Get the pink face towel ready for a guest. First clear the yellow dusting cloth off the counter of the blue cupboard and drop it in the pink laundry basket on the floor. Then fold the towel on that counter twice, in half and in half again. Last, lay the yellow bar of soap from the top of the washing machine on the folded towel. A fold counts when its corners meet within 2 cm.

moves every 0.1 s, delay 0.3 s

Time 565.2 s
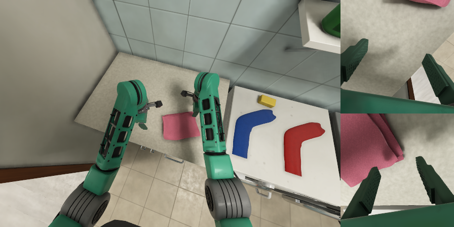C569 R532660319499600497511503599064e538605227 L466649302500600500498500400100e433614218

B510438538
B510438538
B510442536
B509447533
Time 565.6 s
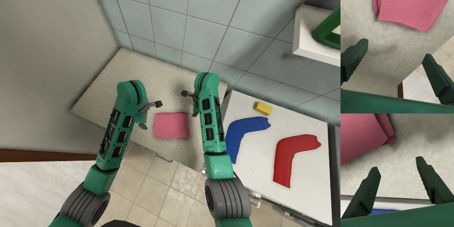C569 R532660319499600497511503599064e538605227 L466649302500600500498500400100e433614219

B507455528
B505465522
B503476515
B502488507
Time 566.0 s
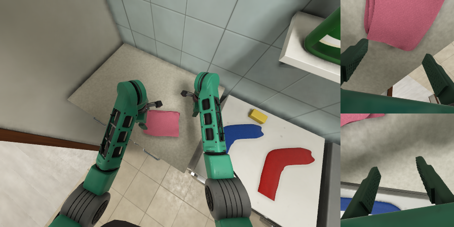C569 R533660319500600497511503599064e538605227 L466649302500600500498500400100e432614219

hold
hold
hold
hold
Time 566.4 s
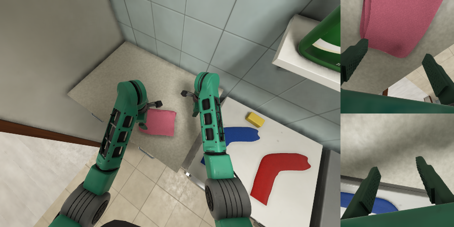C569 R532660319499600497511503599064e538605227 L466649302500600500498500400100e432614219

hold
hold
R510500499500502500500 L494500500
R522499497500503500503 L488500501
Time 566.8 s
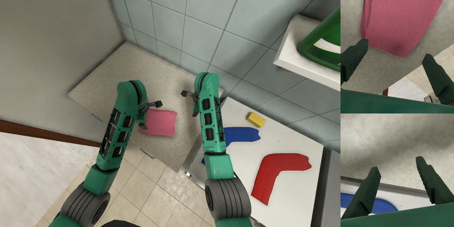C569 R532660319499600497511503599064e538605227 L466649302500600500498500400100e432614219

R537499494500506500500 L481500501
R547499493501507500505 L476500501
R554499492501508500500 L472500501
R556498492501509500506 L471500502
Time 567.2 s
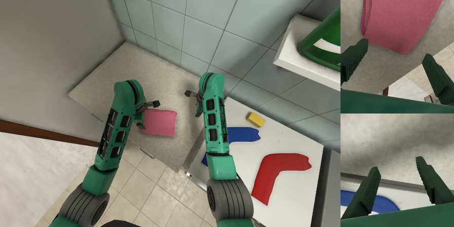C569 R541660318499600497516503599064e541605226 L461649303500600500498500400100e432614217

R557497492500509500500 L470500502
R556498491500509500500 L470500502
R556498492500509500500 L471500502
R556499492501509500504 L471500502
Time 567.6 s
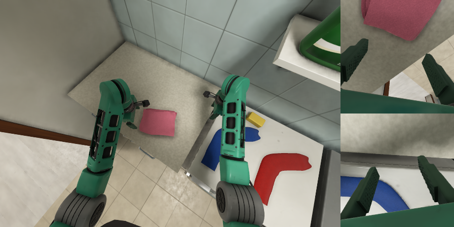C569 R564659315498600499528502596070e549607223 L449649303500600500498500400100e430614215

R556498492501509500500 L470500502
R556498492501509500500 L470500502
R556498492500508500500 L470500502
R557497492500508499504 L471500502
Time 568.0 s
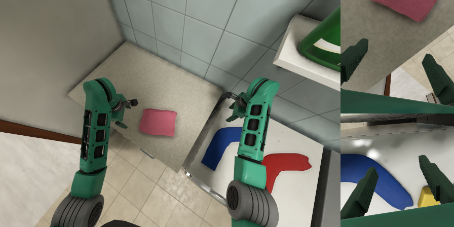C569 R587658312498600500540501591074e558606223 L437649304501600500498500400100e428613214

R556498492501509499500e524487505 L471500502
R555498492501509500500 L471500501
R552498493501508500500 L472500502
R548498494501508500500 L475501502
